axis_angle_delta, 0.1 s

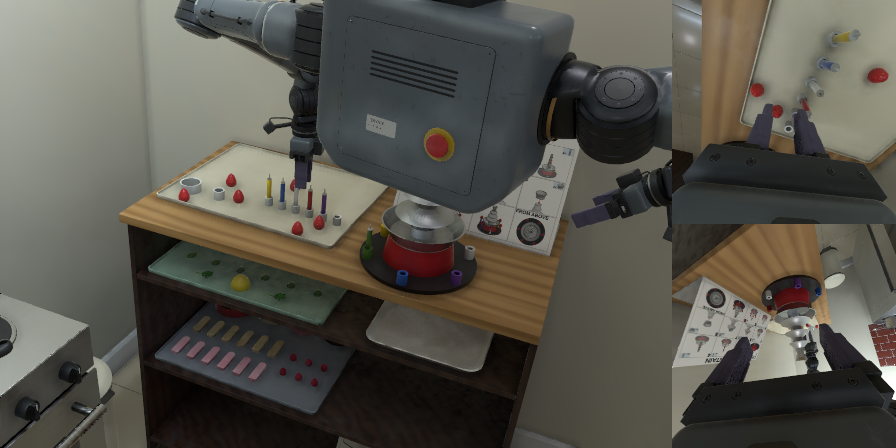R 376 -182 269, 7 76 -64, -100 9 0, 94. L 327 485 127, 0 -1 -100, 92 38 0, 32. Base. Camera -896 -429 861, 73 48 -49, 58 -81 7

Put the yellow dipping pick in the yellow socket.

right position: 0.0 0.0 0.0
left position: 0.8 3.9 -0.1; rotation: 0.09 -0.08 -0.99 4.0
base: 0.0 0.0 0.0
